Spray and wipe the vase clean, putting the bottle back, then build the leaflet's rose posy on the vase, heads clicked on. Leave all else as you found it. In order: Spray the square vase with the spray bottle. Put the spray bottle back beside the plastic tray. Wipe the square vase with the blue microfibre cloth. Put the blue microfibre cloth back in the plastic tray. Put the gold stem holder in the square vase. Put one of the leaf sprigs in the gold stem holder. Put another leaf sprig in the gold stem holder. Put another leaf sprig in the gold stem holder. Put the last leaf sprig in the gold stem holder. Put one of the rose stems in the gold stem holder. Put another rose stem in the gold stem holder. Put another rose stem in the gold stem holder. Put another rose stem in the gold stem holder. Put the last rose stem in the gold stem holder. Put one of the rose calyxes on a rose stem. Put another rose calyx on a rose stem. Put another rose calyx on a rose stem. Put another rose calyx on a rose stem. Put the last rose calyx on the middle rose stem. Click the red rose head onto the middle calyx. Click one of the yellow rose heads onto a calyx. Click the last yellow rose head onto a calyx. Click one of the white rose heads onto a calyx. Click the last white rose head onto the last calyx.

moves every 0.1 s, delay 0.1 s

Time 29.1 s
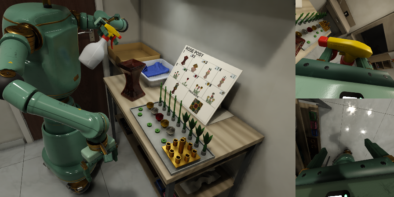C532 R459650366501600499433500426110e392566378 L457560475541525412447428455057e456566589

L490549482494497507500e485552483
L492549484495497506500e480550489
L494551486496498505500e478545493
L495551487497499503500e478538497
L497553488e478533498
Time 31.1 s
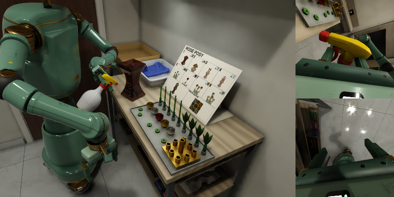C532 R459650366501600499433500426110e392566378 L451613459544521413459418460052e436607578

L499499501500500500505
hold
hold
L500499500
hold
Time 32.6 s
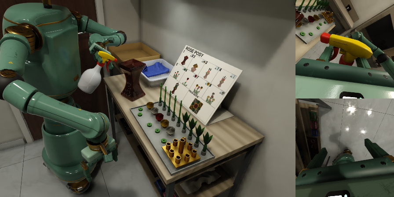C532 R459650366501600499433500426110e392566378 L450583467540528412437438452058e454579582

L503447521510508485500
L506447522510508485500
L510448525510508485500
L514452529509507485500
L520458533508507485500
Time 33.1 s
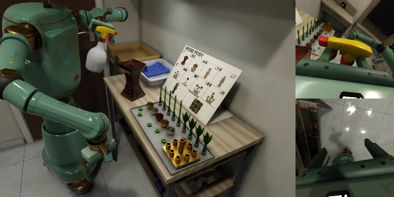C532 R459650366501600499433500426110e392566378 L453556478535534413417468454058e455543595

L526464537507507485500
L533474539506507486500
L538484541505507487500
L541494540504505489500
L542502539503504491500
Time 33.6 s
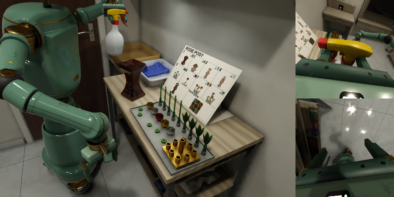C532 R459650366501600499433500426110e392566378 L467540497533536413407497463058e441532616

L543509537502502495500
L543513536
L543515534
L543518533
L543521531
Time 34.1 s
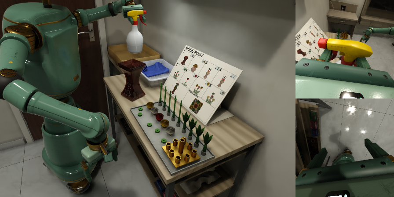C532 R459650366501600499433500426110e392566378 L490545517533536412406505467058e436544625

L543523531
L541524529
L540527528e508516492
L539531526e509514490
L537535524
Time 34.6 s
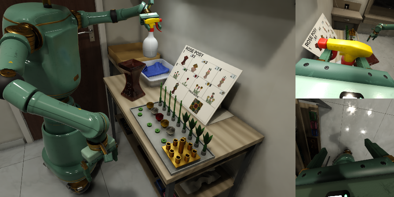C532 R459650366501600499433500426110e392566378 L513558533532535412406505467058e438555623

L533539521
L529544519e509528482
L522548514e507534481
L515551509e504533483
L508549505e501530485
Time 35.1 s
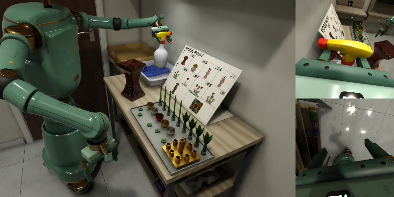C532 R459650366501600499433500426110e392566378 L529580544532535412406505468058e443568615

L503540501e498525489
L499530500
L499521500
L499514499
L499511500
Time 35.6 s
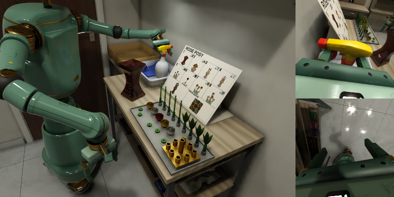C532 R459650366501600499433500426110e392566378 L532600545533535412406506467058e443580609

L499505500
hold
L500504499501500501500
hold
hold
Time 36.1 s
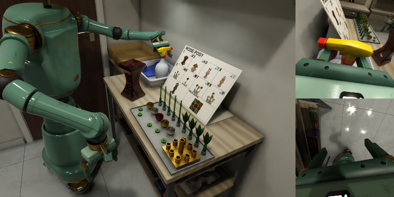C532 R458650366501600499433500426110e392567378 L532602546533535412406505467058e443581609

L499503499500500500540
L500503499500500500540
L500502499500500500535
hold
hold
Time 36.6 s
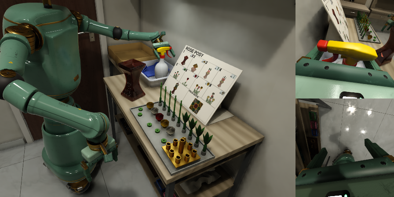C532 R459650366501600499433500426110e392567378 L532604545533535412406505467102e443581608

hold
hold
hold
L498498503
L494493515
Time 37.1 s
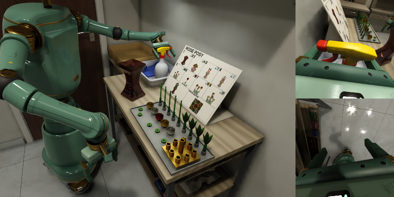C532 R459650366501600499433500426110e392567378 L532604545533536412406505467104e443581609

L489488529
L486484539
L485484540501499500500
L488492530503493502500
L492501517506487503500
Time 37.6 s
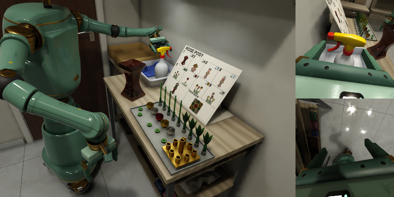C532 R459650366501600499433500426110e392567378 L526598560534536413406505466104e436578619

L494506508507484504500
L494508506507483504500
L494509505507483505500
L495508505506483505462
L495507505506483505500
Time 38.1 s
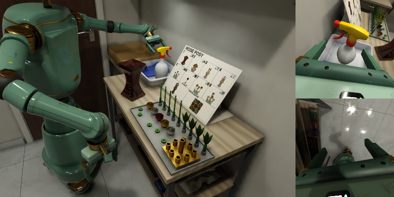C532 R459650366501600499433500426110e392567378 L523601565553549431419504441104e427573630

L494508505506484506500
L494508505505483507500
L494508505505483507500
L494507506505483507500
L494506506504483507500
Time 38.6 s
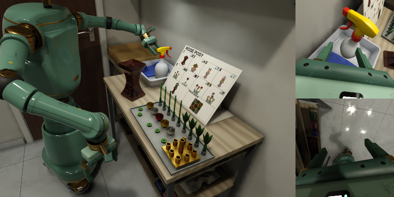C532 R459650366501600499433500426110e392567378 L520605568564562455440503420066e425567633

L494507506503482508500
L494507506503482508500
L493507506503482508500
L492507505502483508500
L492507505501483508500
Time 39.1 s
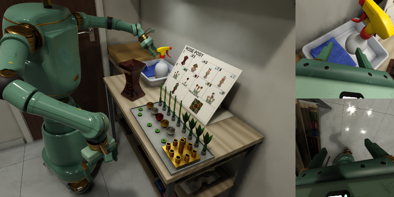C532 R459650366501600499433500426110e392567378 L517609571566573480468503405066e428567631

L492507505501483509500
L492507504501483509500
L491507504500483509500
L490507504499483509500
L490507505499483509500
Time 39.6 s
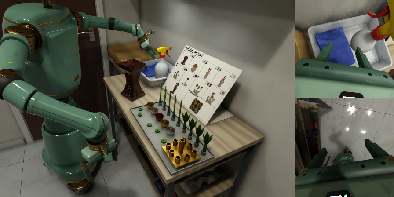C532 R459650366501600499433500426110e392567378 L513613574557582500499501400066e433568627

L490508504499482509500
L490508504498483508500
L489508503497483508500
L489510503497484508500
L493514502498488506500
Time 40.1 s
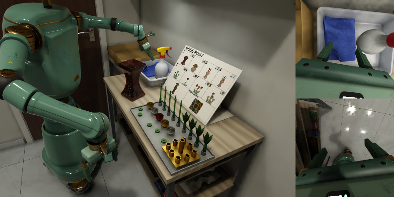C532 R459650366501600499433500426110e392567378 L507617576541590513530500405066e437568623

L498516502499493503500
L500511501499497501500
hold
L499500500500500500500
L499499500
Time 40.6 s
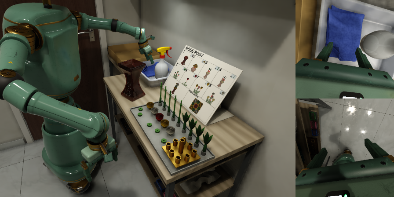C532 R459650366501600499433500426110e392567378 L506623577534593515542500409066e438569621

L500501500
L504512502
L507524503
L508530504
L508531504
L505528503
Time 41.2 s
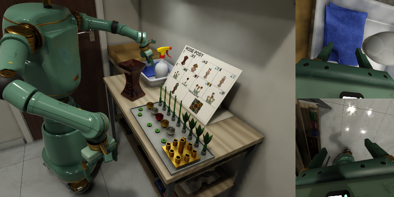C532 R459650366501600499433500426110e392567378 L508632578534593516542500409066e438573619

L502524502
L501520501
L500518500
L500511500
L499509500500500500490
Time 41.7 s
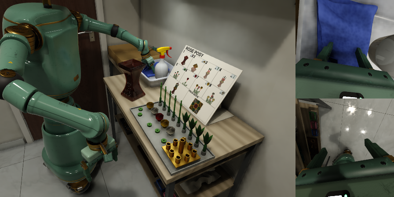C532 R458650366501600499433500426110e392566378 L510643579535593516542500409066e438578617

L499509500500500501490
L499509500499500501490
L498509501499500501490
L498509501499500501490
L499509501500500501490
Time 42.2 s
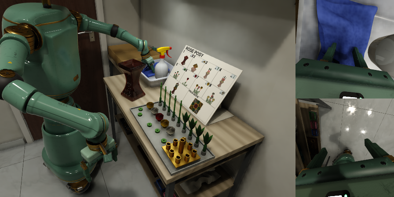C532 R458650366501600499433500426110e392567378 L510643578535592516542500409041e438579617

L499509500500500501490
L499509501499500501490
L499509501499500501490
L498509501500500501490
L499509501500500501490
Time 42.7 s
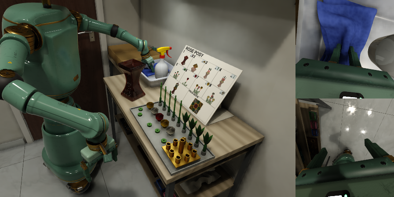C532 R458650366501600499433500426110e392567378 L510643578535592516542499409024e438579617

L499509501500500501490
L498509501500500502491
L498509501500500502492
L498509501499500501493
L498509501499500501493
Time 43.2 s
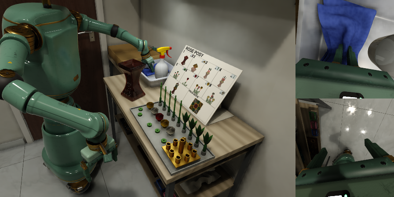C532 R458650366501600499433500426110e392567378 L510643578535592516542500409013e438579617

L498507501500500501494
L498497501
L498485501
L499472501
L500463500
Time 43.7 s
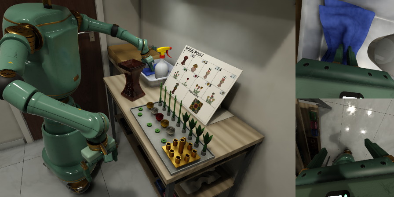C532 R459650366501600499433500426110e392567378 L510641579535592516542500409012e438578618

L500462500
L500463500
L500467500
L499472500
L499484500
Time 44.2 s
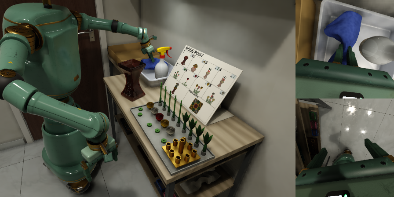C532 R459650366501600499433500426110e392566378 L510622578535592516542500409012e439570620

hold
L500499501
hold
hold
hold
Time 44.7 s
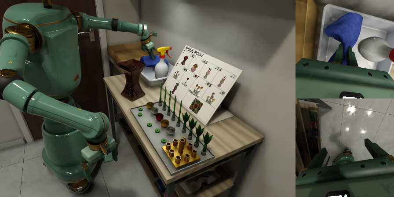C532 R459650366501600499433500426110e392566378 L510618579534593516542500409012e439568620

hold
hold
hold
hold
hold
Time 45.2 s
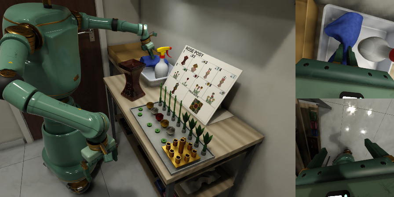C532 R459650366501600499433500426110e392566378 L510618579534593516542500409012e439568620

hold
hold
hold
hold
hold
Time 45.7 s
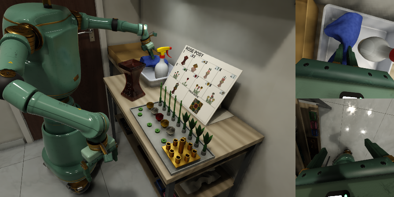C532 R459650366501600499433500426110e392566378 L510618579534593516542500409012e439568620

R501494512 L489492491
R503487525 L478484481
R504481536 L469477473
R504479541 L465474469
R505477544 L463472467
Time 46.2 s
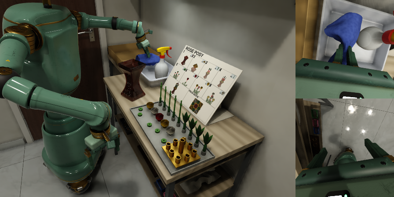C532 R460644377501600499433500426110e391564378 L500611570535592516542499409012e440566620

R505477544 L464473468
R505477545 L468476472
R505477545 L475481478
R505477544 L485490487
R505478543
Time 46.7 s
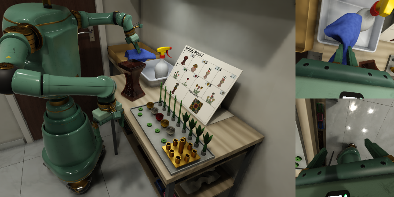C532 R463631403501600499433500426110e396561379 L485599555535592516542500409012e445555615

R504482537 L499499500
R503486528
R501492516
R500497505
hold
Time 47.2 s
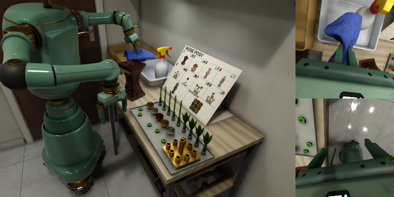C532 R464625415501600499433500426110e401559381 L484599555534593516542500409012e445555615

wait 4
L500500500
hold
hold
hold
B500499501
B498496505
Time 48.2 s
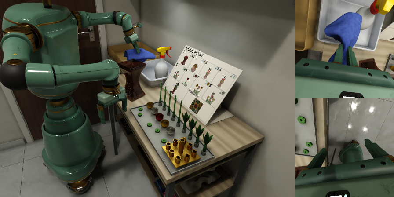C532 R464625415501600499433500426110e401559381 L485599555534593516542500409012e445555615

B496490510
B494485516
B493480521
B491475526
B490470532
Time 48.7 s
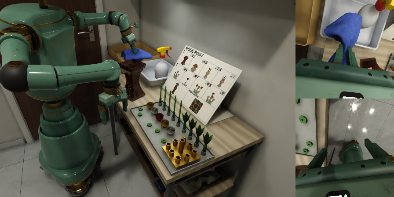C532 R466625414501600499437500422110e404559377 L479599556534593517547500412012e437555614

B489466536
B487462541
B486458544
B485455547
B484452551
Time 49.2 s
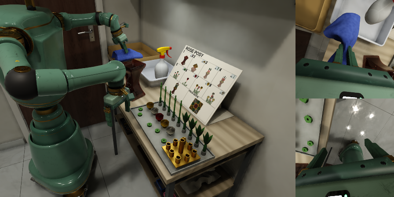C532 R471624413501600499449500414110e414559368 L463599554531593522559500419012e415555606

B483450553
B483448554
B483447555
B483446556
B482446557
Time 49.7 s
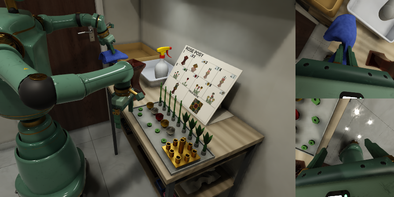C532 R477625411501600499467500406110e430559356 L442599548526593528573500432011e385555590

B482447556
B483449554
B484450552
B485452550
B485455547
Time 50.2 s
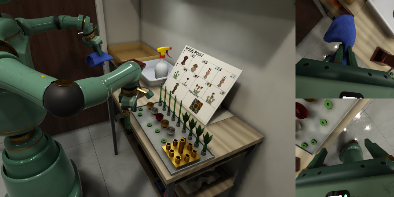C532 R484625411501600500486500401110e449559348 L422599538520593532585500448011e357555568

B486458545
B487462540
B488466536
B489470532
B491475527
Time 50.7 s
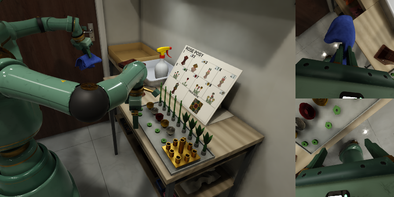C532 R489625412501600500502500400110e465559344 L409599529515593535592500462011e340555547

B493480521
B495484516
B496490511
hold
hold
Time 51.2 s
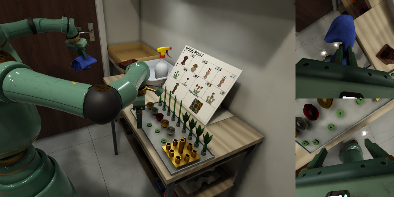C532 R492625413501600500508500400110e472559343 L404599524512593536595500468011e333555537

hold
hold
hold
hold
hold
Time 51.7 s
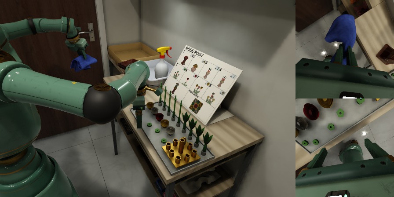C532 R491625413501600500508500400110e472559343 L403599524512593536595500467011e333555536

hold
hold
hold
hold
hold
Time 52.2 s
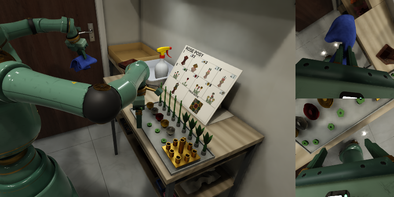C532 R491625413501600500508500400110e472559343 L403599524512593536595500467011e333555536

hold
hold
hold
hold
hold
